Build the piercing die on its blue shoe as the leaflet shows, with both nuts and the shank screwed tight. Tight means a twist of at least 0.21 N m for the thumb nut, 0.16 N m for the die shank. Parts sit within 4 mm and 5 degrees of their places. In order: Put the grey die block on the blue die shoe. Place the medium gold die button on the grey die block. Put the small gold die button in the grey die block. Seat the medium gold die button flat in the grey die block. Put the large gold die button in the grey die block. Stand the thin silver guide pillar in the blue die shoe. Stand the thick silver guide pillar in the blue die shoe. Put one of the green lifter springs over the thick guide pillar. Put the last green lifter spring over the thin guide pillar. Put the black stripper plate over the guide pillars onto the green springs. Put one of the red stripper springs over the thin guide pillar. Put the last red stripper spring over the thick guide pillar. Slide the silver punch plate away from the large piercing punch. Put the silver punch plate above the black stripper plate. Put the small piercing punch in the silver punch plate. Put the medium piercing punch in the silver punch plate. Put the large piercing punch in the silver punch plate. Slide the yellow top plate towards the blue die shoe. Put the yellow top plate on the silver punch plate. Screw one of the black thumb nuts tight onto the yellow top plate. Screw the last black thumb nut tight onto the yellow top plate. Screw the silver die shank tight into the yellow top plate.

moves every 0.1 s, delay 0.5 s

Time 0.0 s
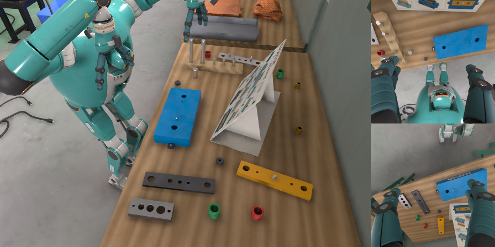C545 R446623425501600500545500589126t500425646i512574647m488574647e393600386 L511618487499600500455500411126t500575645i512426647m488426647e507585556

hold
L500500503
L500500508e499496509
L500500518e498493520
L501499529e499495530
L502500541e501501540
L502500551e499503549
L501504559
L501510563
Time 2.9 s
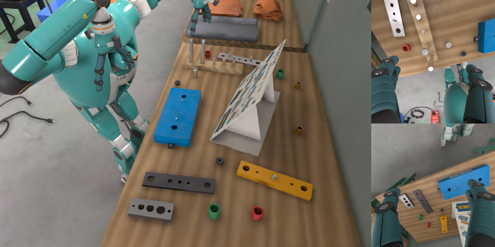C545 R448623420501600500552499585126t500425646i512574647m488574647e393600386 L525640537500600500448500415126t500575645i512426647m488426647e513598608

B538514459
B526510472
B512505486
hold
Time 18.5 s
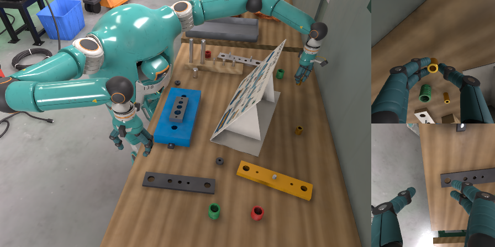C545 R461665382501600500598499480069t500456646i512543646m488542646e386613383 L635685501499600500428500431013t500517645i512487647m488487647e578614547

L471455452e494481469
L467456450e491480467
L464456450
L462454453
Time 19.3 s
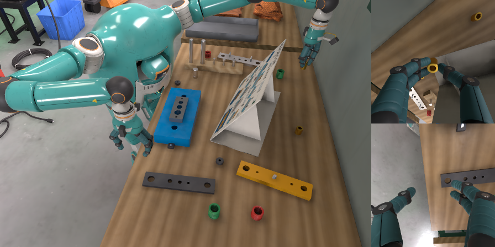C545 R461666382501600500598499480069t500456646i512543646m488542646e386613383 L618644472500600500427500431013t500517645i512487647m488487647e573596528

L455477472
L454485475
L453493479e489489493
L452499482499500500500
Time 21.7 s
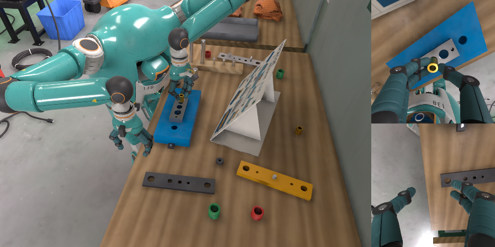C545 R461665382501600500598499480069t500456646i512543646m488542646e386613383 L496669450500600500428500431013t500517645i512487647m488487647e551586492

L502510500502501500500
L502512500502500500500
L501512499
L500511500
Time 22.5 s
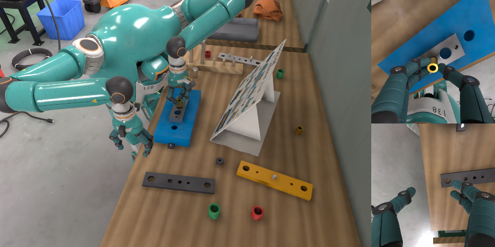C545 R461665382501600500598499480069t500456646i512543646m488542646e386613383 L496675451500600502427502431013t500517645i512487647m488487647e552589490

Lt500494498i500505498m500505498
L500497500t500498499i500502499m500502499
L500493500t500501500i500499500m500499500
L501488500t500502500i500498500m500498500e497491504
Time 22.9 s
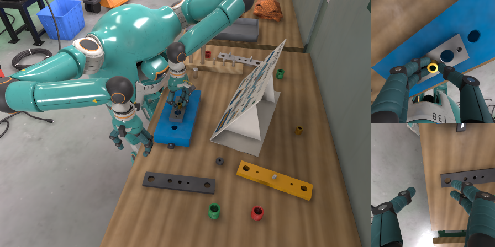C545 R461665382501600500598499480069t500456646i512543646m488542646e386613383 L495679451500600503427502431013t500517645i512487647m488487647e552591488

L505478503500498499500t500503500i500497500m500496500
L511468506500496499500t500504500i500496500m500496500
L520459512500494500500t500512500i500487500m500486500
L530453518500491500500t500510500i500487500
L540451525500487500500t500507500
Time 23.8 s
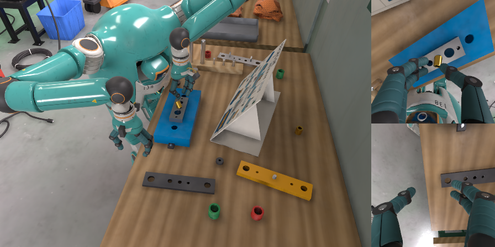C545 R461666382501600500598499480069t500456646i512543646m488542646e386613383 L500665453501600502431502427025t500523645i512481647m488481647e554583498

L555456533501482500500e504506552
L555463533500482499500e502509545
L555473533500482499500e501511539
L555485533501482499500e502515534
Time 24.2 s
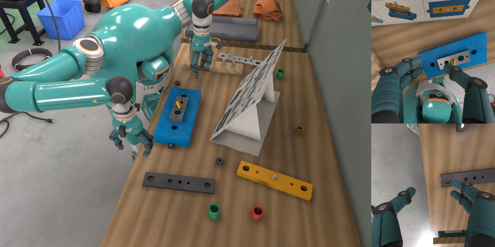C545 R461666382501600500598499480069t500456646i512543646m488542646e386613383 L520643465500600501449501414042t500530645i512471647m488471647e563578525

L556493532501482499500e501515530
L556499532501482499500
L556500533500482499500
L556501533500482499500
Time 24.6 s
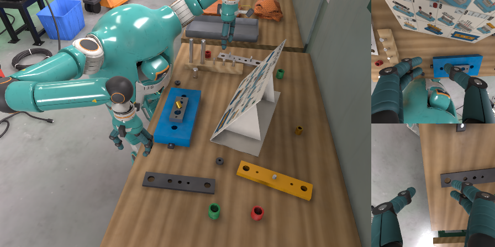C545 R461665382501600500598499480069t500456646i512543646m488542646e386613383 L543624479499600500473500404042t500530645i512471647m488471647e565580549

L555501532501482499500
L551503530501483499500
L545508527501485499500
L537517522500488499500
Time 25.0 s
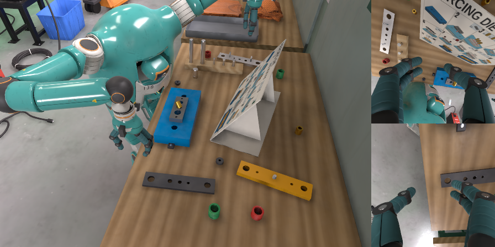C545 R461665382501600500598499480069t500456646i512543646m488542646e386613383 L570620495499600500503500400042t500530645i512471647m488471647e565589566

L528527516500491499500
L517538509500494499500
L509545504
L503548501
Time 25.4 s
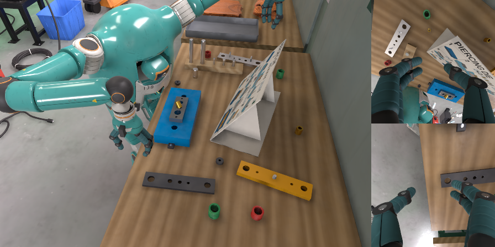C545 R461665382501600500598499480069t500456646i512543646m488542646e386613383 L590620508499600500525500403042t500530645i512471647m488471647e565593570

L501549501
L500550500
L500550500
L500550500
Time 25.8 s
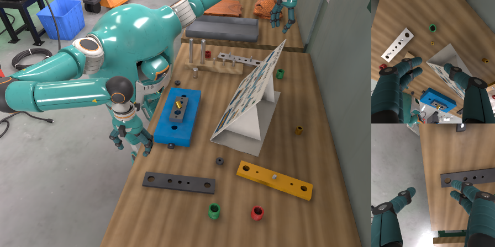C545 R461665382501600500598499480069t500456646i512543646m488542646e386613383 L602634515499600499539500408042t500530645i512471647m488471647e565599576

L500548500
L500543500
L500536500e502500495
L500526500
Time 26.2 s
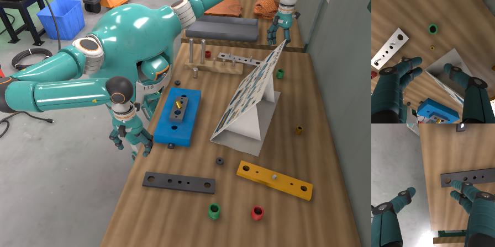C545 R461665382501600500598499480069t500456646i512543646m488542646e386613383 L603656515499600500540500408042t500530645i512471647m488471647e565603579

L500514499
L499508501
hold
hold
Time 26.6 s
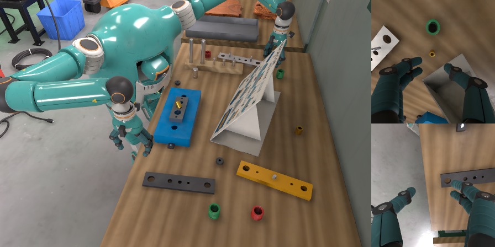C545 R461665382501600500598499480069t500456646i512543646m488542646e386613383 L603676516499600500540500408042t500530645i512471647m488471647e566604578

hold
L501505500501500500500t500495500i500506500m500506500
L501511500
L501517500t500495500i500506500m500506500
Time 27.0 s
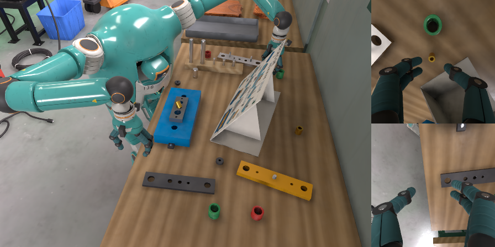C545 R461665382501600500598499480069t500456646i512543646m488542646e386613383 L603682515499600499540500408042t500530645i512471647m488471647e566604578

L501521500t500495500i500506499m500506499
L500519501t500495500i500506500m500506500
L500514501t500495500i500506500m500506500
L500507500t500495500i500505500m500505500
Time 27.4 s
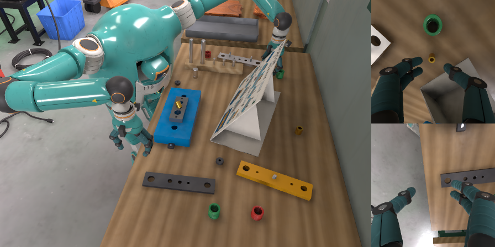C545 R461665382501600500598499480069t500456646i512543646m488542646e386613383 L603683515499600500540500408038t500528645i512473647m488473647e566604577

Lt500495500i500506500m500506500
Lt500495500i500506500m500506500
Lt500495500i500505500m500506500
Lt500495500i500506500m500506500
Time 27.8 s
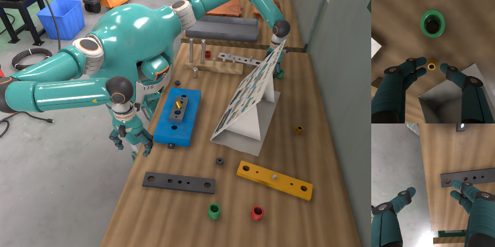C545 R461665382501600500598499480069t500456646i512543646m488542646e386613383 L603691516499600500540501408023t500521645i512481647m488481647e568605575

Lt500501500i500506500m500501500
Lt500501500i500506500m500501499
Lt500496499i500502499m500504498
Lt500491497i500502498m500506498
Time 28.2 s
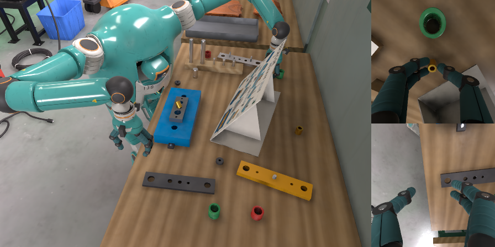C545 R461665382501600500598499480069t500456646i512543646m488542646e386613383 L603692516499600500540500408013t500516645i512486647m488486647e568606575

Li500501498
Li500503498m500507498
Li500504498
Lm500508497
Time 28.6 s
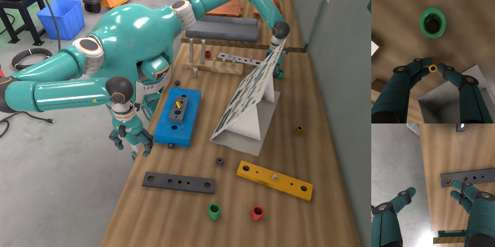C545 R461665382501600500598499480069t500456646i512543646m488542646e386613383 L603692516499600500540500408011t500517646i512491647m488487647e568606575

hold
Lt500493497
L500496500m500508497
L500490500t500492497
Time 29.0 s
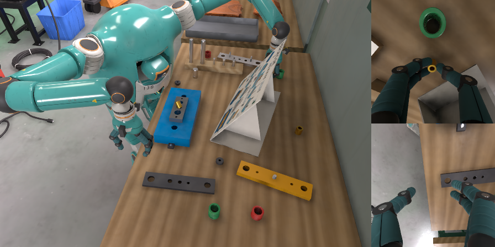C545 R461665382501600500598499480069t500456646i512543646m488542646e386613383 L603692515499600500540500408008t500514645i512490646m488487647e568606575

L500480500
L499471500501500500500i500505498m500509497
L500462500
L500457500
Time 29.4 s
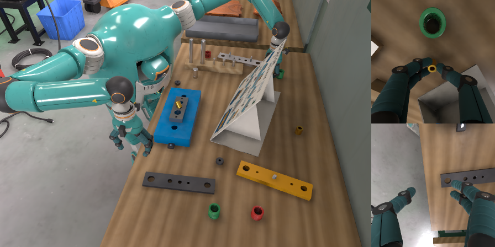C545 R461665382501600500598499480069t500456646i512543646m488542646e386613383 L603692516499600500540500408008t500514645i512490646m488488647e568606575

L500455500t500491497
L500454500
L500454500
L500454500m500510496
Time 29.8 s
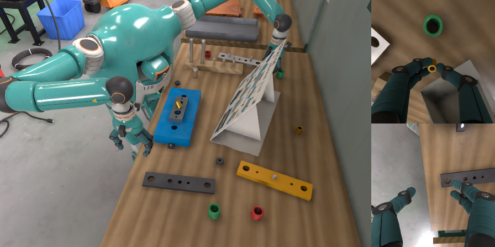C545 R461665382501600500598499480069t500456646i512543646m488542646e386613383 L603679515500600501540501408008t500514645i512491646m488488647e566604577

L500455500
L500455499
L500454499
L498454499e500487490
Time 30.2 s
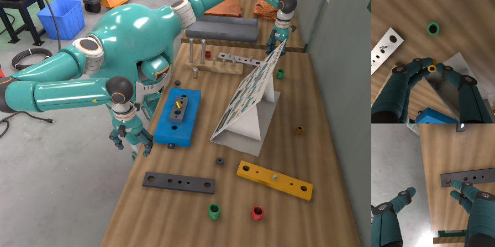C545 R461665382501600500598499480069t500456646i512543646m488542646e386613383 L603662516500600501540501408007t500514645i512491646m488488647e565603579

L492455496500503500500
L486456492500506500500
L477463488501509500500
L469470483500513500500
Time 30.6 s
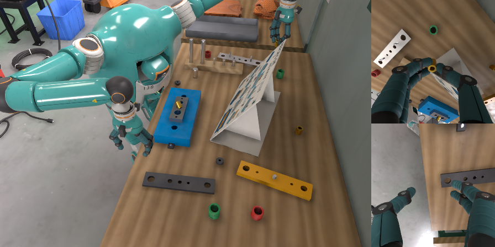C545 R461665382501600500598499480069t500456646i512543646m488542646e386613383 L603639515500600501539501408007t500514646i512491646m488488647e565600576

L460480478500517500500
L453489473501520500500
L448496471501522500500e499488488
L445499470500523501500e498486486
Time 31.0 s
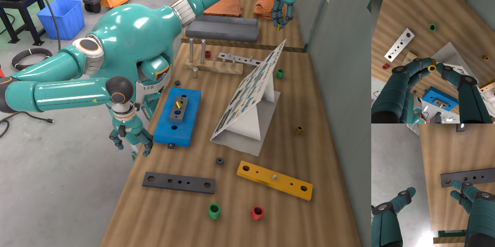C545 R461665382501600500598499480069t500456646i512543646m488542646e386613383 L599623513500600500534501406007t500514646i512491646m488488647e565595573

L444503470500523501500
L445508469500523501500
L445517469500524501500
L445526469499524501500e500488473
